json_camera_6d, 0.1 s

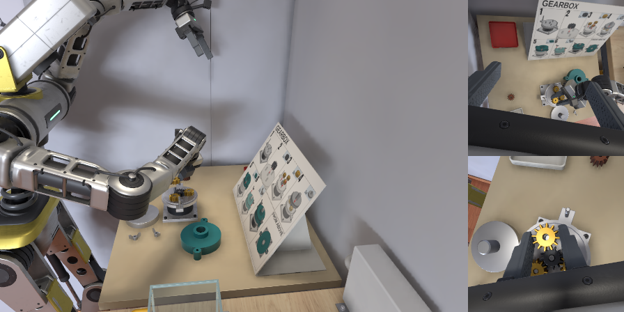R -190 73 1091, -36 57 74, 78 -25 58, 32. L -97 -334 1102, 48 87 9, -18 20 -96, 110. Base. Camera 655, 3 -90 -43
{"right": {"position": [-0.190, 0.073, 1.091], "rotation": [-0.512, -0.783, 0.353, 0.778, -0.248, 0.578], "gripper": 0.032}, "left": {"position": [-0.097, -0.334, 1.102], "rotation": [0.861, -0.442, -0.252, -0.180, 0.198, -0.963], "gripper": 0.110}, "base": [0.000, 0.000, 0.000]}

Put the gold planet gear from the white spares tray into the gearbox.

{"right": {"position": [-0.190, 0.084, 1.096], "rotation": [-0.512, -0.782, 0.355, 0.778, -0.247, 0.578], "gripper": 0.000}, "left": {"position": [-0.097, -0.334, 1.102], "rotation": [0.861, -0.442, -0.252, -0.181, 0.199, -0.963], "gripper": 0.110}, "base": [0.000, 0.000, 0.000]}
